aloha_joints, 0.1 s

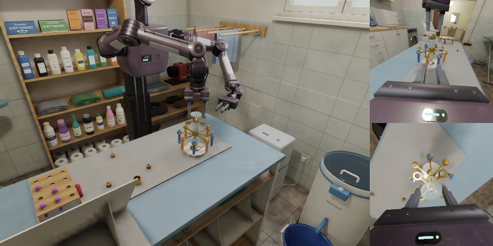R joints 112 1 -124 62 -69 34 16, 592 -35 1048, 0 0 -100, 71 71 0, 55. L joints 71 62 -114 83 21 52 -110, 536 190 975, 25 -95 -16, -97 -25 0, 25. Torso joints 790. Base. Camera 1290 -660 1521, -68 54 -49, 62 79 1
[1.232, 1.088, -1.988, 1.444, 0.363, 0.909, -1.913, 0.23, 1.947, 0.022, -2.165, 1.084, -1.212, 0.594, 0.277, 0.50, 0.790, 0.000, 0.000, 0.000]

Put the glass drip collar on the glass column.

[1.232, 1.088, -1.989, 1.444, 0.363, 0.909, -1.913, 0.23, 1.948, 0.028, -2.164, 1.091, -1.212, 0.592, 0.276, 0.41, 0.790, 0.000, 0.000, 0.000]
